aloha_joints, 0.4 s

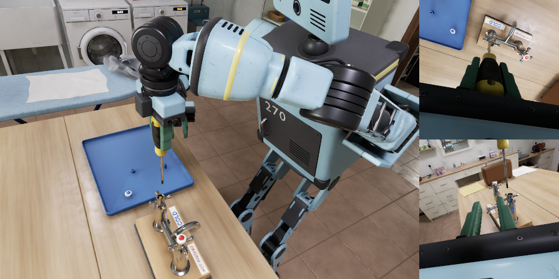R joints 74 65 -66 130 97 -7 -25, 448 -97 1090, 43 90 -8, 90 -43 0, 26. L joints 140 1 -106 54 -58 95 52, 556 13 1190, 1 0 -100, -2 100 0, 32. Torso joints 457. Base. Camera 755 427 1563, -49 -61 -63, -82 57 9
[2.436, 0.025, -1.847, 0.949, -1.018, 1.665, 0.899, 0.29, 1.286, 1.127, -1.150, 2.264, 1.695, -0.129, -0.435, 0.24, 0.457, 0.000, 0.000, 0.000]

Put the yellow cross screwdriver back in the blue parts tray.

[2.498, 0.011, -1.884, 1.093, -0.944, 1.596, 1.516, 0.00, 1.284, 1.128, -1.150, 2.265, 1.696, -0.129, -0.436, 0.24, 0.457, 0.000, 0.000, 0.000]
